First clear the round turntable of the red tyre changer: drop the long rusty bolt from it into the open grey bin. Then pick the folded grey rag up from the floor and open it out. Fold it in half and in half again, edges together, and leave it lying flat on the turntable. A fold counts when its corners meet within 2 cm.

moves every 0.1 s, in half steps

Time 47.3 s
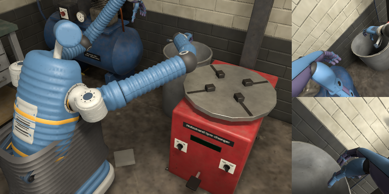C539 R579726690528587542547450572063t515503643i524582642m507581642r491532570e550668530 L487665677500600500447500415116t515527639i523389642m506389642r489388637e390702655

Rt500494499i500504500
hold
hold
hold
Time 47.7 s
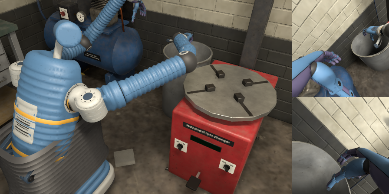C539 R579726690528587542547450572070t515499642i524584642m507583642r491532570e550668530 L487665677500600500447500415116t515527639i523389642m506389642r489388637e390702655

hold
hold
hold
hold
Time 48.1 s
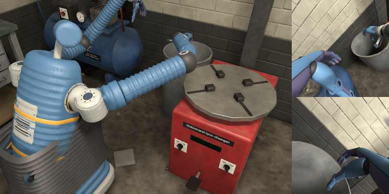C539 R579726690528587542547450572070t515499642i524584642m507583642r491532570e550668530 L487665677500600500447500415116t515527639i523389642m506389642r489388637e390702655

hold
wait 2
R491484479498498499500
R484470459497498501500
R480454436
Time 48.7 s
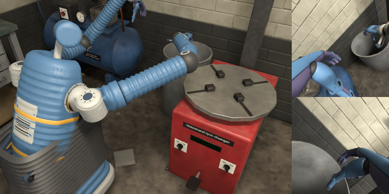C539 R577724686527587541547451573070t515499642i524584642m507583642r491532570e552666526 L487665677500600500447499415116t515527639i523389642m506389642r489388637e390702655

R475450423497498501500
R474450414495496502500e523472421
R472448413
R470450413497498503500
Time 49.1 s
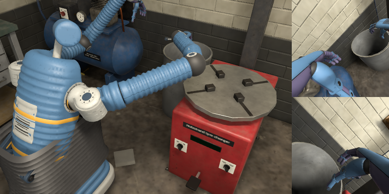C539 R572713669526588540546452575070t515499642i524584642m507583642r491532570e557659509 L486664677500600500447500415116t515527639i523389642m506389642r489388637e389700655

R467462411494496504500
R467466409
R468460407495498502500
R468466407494498504500e508490417
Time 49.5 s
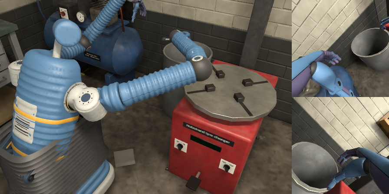C539 R566706650524589539546455577070t515499642i524584642m507583642r491532570e560654490 L487665677500600500447500415116t515527639i523389642m506389642r489388637e389701655

R466472409494498504500e507498419
R466478407494498504500e505504418
R464466406495496502500e501498416
R462472403494498504500e499502416
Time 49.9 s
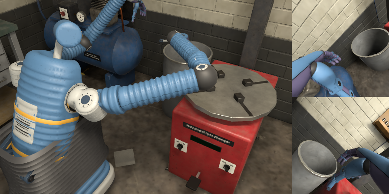C539 R560701631521591536545458579070t515499642i524584642m507583642r491532570e561654472 L487665676500600500447500415116t515527639i523389642m506389642r489388637e390701655

R463476405494498504500e499508418
R463480405494498504500e496514419
R464476406495498502500e494516418
R465476404493498501500e492522417
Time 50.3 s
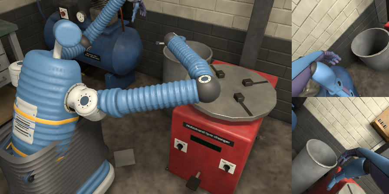C539 R552697611519592534545461580070t515499642i524584642m507583642r491532570e561657454 L487665677500600500447499415116t515527639i523389642m506389642r489388637e389702655

R469472406495498502500
R472478415494498504500
R474480431
R478484448495498502500
